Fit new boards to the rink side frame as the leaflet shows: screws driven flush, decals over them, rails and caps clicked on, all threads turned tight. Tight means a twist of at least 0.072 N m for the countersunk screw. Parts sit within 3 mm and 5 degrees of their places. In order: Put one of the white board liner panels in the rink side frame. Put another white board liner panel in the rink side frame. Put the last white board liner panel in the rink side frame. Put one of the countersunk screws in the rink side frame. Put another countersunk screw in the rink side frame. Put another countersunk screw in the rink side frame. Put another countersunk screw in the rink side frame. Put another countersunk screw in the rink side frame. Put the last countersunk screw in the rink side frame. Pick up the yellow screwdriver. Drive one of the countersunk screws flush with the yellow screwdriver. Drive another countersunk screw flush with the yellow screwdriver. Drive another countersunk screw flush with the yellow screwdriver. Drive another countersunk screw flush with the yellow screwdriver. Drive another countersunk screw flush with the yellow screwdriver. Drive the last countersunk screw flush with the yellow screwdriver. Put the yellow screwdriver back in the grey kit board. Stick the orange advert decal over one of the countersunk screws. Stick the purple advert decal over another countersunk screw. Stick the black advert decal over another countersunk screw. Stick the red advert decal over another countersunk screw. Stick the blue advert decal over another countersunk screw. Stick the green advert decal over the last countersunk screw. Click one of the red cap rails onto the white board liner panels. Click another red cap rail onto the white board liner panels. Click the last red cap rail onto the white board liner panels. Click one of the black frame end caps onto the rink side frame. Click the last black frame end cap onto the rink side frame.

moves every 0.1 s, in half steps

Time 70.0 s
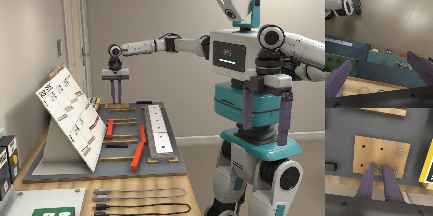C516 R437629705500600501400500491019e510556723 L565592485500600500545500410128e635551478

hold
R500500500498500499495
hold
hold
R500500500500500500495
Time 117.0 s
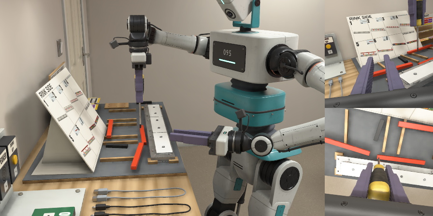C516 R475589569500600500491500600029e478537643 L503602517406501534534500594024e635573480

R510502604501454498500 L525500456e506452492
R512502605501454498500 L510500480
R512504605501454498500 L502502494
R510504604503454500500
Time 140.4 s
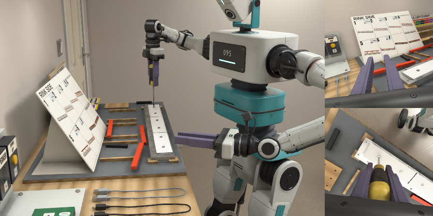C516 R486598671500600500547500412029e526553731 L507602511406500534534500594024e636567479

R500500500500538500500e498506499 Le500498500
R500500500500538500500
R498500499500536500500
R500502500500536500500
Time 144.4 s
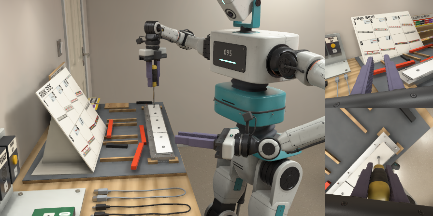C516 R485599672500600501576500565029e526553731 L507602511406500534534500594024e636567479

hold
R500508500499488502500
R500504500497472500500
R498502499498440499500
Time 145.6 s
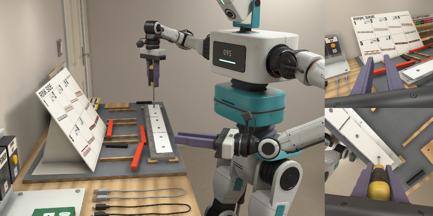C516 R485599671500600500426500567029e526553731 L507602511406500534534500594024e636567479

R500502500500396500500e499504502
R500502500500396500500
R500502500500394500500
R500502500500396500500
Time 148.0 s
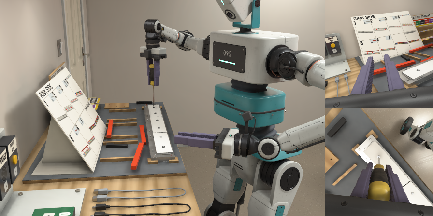C516 R486598671500600500571500430029e526554731 L507602511406500534534500594024e636567479

R500500500500530500500
R501500498500532500500
R501500498500534500500
R500502500500534500500
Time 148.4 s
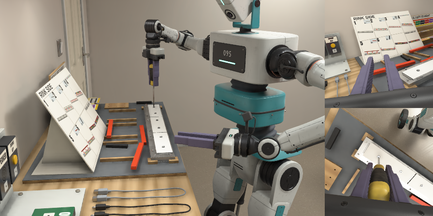C516 R486598671500600500549500413029e526554731 L507602511406500534534500594024e636567479

R500502500500534500500
R500500500500536500500
R500500500500536500500
R500502500500534500500e496506499 Le502500501
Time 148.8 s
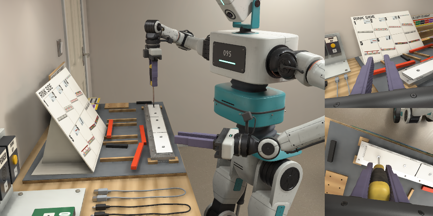C516 R486598671500600500524500403029e526553731 L507602511406500534534500594024e636567479

R500502500500534500500
R500500500500534500500
R501502498500534500500
R501500498500534500500
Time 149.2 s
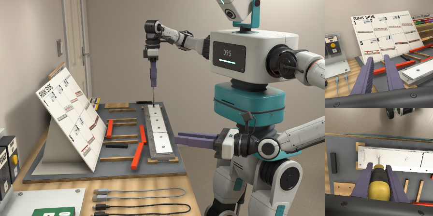C516 R486599671500600500498500400029e526554731 L507602511406500534534500594024e636567479

R500500500500534500500
R500500500500536500500
R500500500500536500500
R500502500500534500500
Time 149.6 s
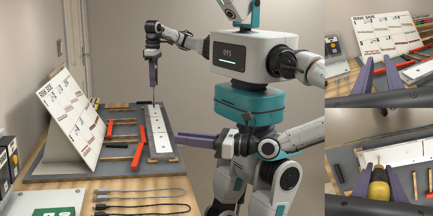C516 R486599671500600500472500404029e526554731 L507602511406500534534500594024e636567479

R500502500500534500500
R498502499500534500500
R498502499500534500500
R500502500500532500500
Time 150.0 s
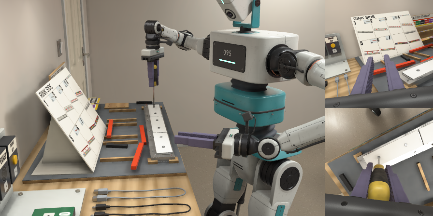C516 R486599671500600501451501413029e525553731 L507602511406500534534500594024e636567479

R500502500499526502500
R500504500499518502500
R500508500500508500500
R498514499500508500500
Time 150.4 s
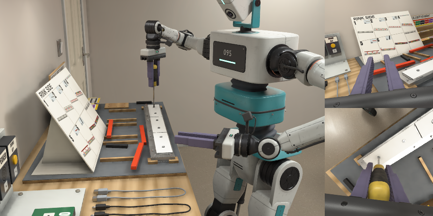C516 R486599671500600500439500421029e526553731 L507602511406500534534500594024e636567479

R498516499498540499500
R500516500498578499500
R498516499498594499500e503504502
R498516499500598500500e502506504
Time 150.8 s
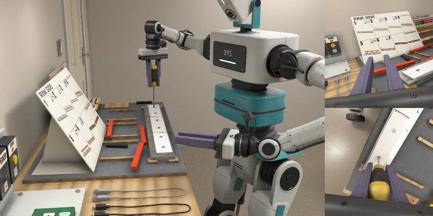C516 R486599671500600500409500459029e526553731 L507602511406500534534500594024e636567479

R498516499498598499500e505502504
R500516500497598500500e506500505
R500516500497598500500e508502503
R498516499498598499500
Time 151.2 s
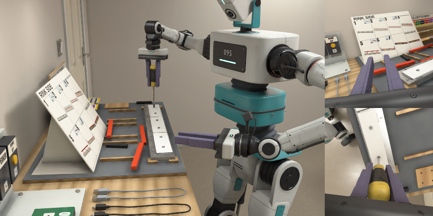C516 R485599671500600501408499540029e525554731 L507602511406500534534500594024e636567479

R498516499498598499500
R500516500497598500500
R500516500497598500500
R499516502498598499500
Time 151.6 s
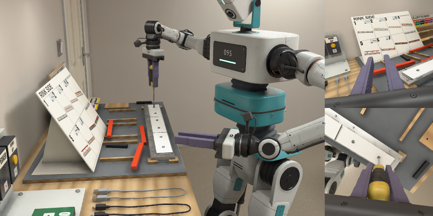C516 R485599671499600500459499591029e526553731 L507602511406500534534500594024e636567479

R500516500498598499500
R500516500498598499500e505502504
R500516500498598499500e505504504
R500516500498598499500e506502502
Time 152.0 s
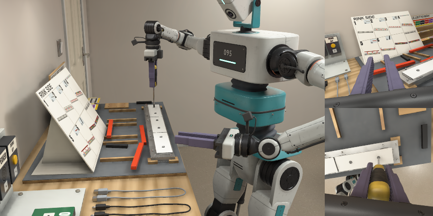C516 R485599671500600501522499597029e526553731 L507602511406500534534500594024e636567479

R500516500497598500500e508502503
R500516500497592500500
R500516500498558499500
hold
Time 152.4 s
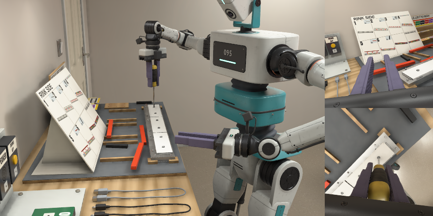C516 R485599672500600500575500566029e526553731 L507602511406500534534500594024e636567479

hold
hold
R501510498498488499500
R500504497498472499500
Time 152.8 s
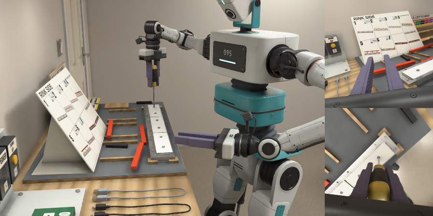C516 R485599672500600501572500570029e526553731 L507602511406500534534500594024e636567479

R500502497498440499500
R500502497497410500500
R501502498499396502500
R501502498500394500500
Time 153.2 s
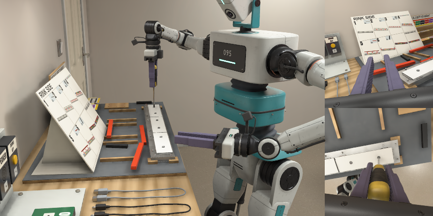C516 R485599671499600500514500599029e526553731 L507602511406500534534500594024e636567479

R498502499498396499500
R498502499498396499500
R501502498500396500500e499506502
R501502498500396500500
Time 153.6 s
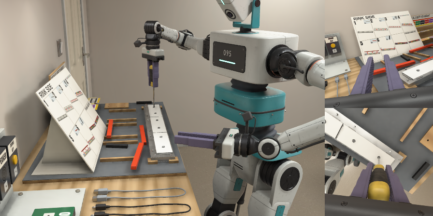C516 R485599671500600500440500580029e526553731 L507602511406500534534500594024e636567479

R501502498500396500500
R500502500498396499500
R500502500498396499500
R500504500500396500500
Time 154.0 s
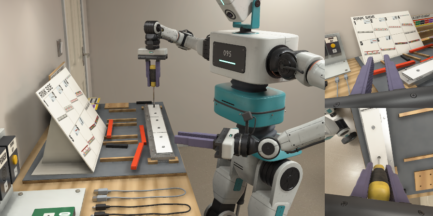C516 R485599671501600500401501515029e526553731 L507602511406500534534500594024e636567479

R500504500500394500500
R500504500500394500500e502508501 Le502500501
R500504500499396502500
R500504500499396502500
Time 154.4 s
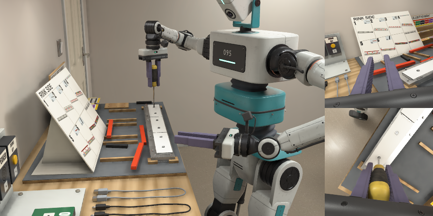C516 R486599671500600500420500440029e526554731 L507602511406500534534500594024e636567479

R500504500500396500500
R500504500500396500500
R499504502500396500500
R499504502500396500500
